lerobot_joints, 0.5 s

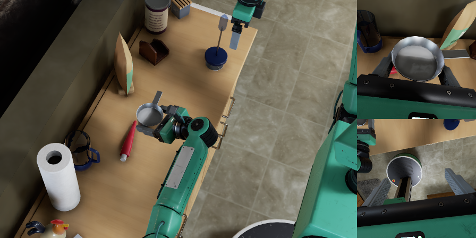R joints -16 142 44 94 -39 99 -143, 477 -281 451, 0 0 -100, 0 -100 0, 110. L joints 82 14 -85 105 -157 83 81, 658 -79 161, 86 -17 -47, -20 -98 0, 79. Torso joints 581. Camera 357 703 1542, 13 -50 -85, -93 -37 7
{"right_j1.pos": -16.0, "right_j2.pos": 141.9, "right_j3.pos": 43.9, "right_j4.pos": 94.1, "right_j5.pos": -38.8, "right_j6.pos": 99.0, "right_j7.pos": -143.4, "right_grip.pos": 100, "left_j1.pos": 82.5, "left_j2.pos": 14.0, "left_j3.pos": -85.0, "left_j4.pos": 105.4, "left_j5.pos": -157.3, "left_j6.pos": 83.1, "left_j7.pos": 80.8, "left_grip.pos": 72, "t1.pos": 580.7}

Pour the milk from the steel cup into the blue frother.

{"right_j1.pos": -15.9, "right_j2.pos": 142.1, "right_j3.pos": 44.0, "right_j4.pos": 93.7, "right_j5.pos": -38.7, "right_j6.pos": 99.3, "right_j7.pos": -143.5, "right_grip.pos": 100, "left_j1.pos": 90.3, "left_j2.pos": 9.3, "left_j3.pos": -91.7, "left_j4.pos": 95.0, "left_j5.pos": -151.8, "left_j6.pos": 92.7, "left_j7.pos": 93.2, "left_grip.pos": 63, "t1.pos": 578.3}
